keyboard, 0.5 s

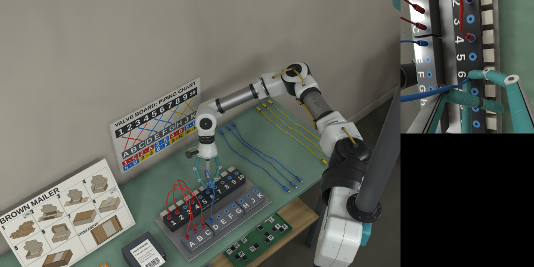R 5 1475 1057, 2 93 -36, -4 36 93, 36, tips 0 54 154, 9 4 200, -9 4 200. Base. Camera 1565, -1 74 67, 100 2 0

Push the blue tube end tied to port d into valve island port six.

> f6 s2 x2 index 7 3 2 middle -4 1 1
